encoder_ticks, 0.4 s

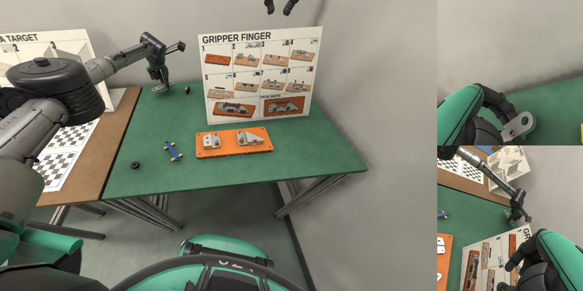R joints 117 23 -75 59 -65 86 149, 568 -39 352, 0 0 -100, 26 97 0, 7, tips 16 31 125, 15 63 125, 6 43 74, -10 41 66, -21 39 59. L joints 95 28 -96 34 64 -60 56, 739 382 46, 0 -1 -100, -76 -65 0, 20, tips 16 -31 124, 24 -66 125, 7 -66 124, -10 -43 56, -22 -42 51. Torso joints 230. Base. Camera 140 14 422, 59 12 -80, 17 -99 -2
3377,2304,1192,2719,1307,3029,3743,7,16,31,125,15,63,125,6,43,74,-10,41,66,-21,39,59,3124,2362,959,2431,2780,1369,2689,20,16,-31,124,24,-66,125,7,-66,124,-10,-43,56,-22,-42,51,230,0,0,2048

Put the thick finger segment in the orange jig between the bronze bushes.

3378,2304,1192,2720,1307,3028,3744,7,16,31,125,15,63,125,6,43,74,-10,41,65,-21,39,59,3157,2454,969,2592,2772,1350,2666,5,18,-55,114,22,-54,121,6,-54,120,-10,-43,56,-21,-41,52,230,0,0,2048
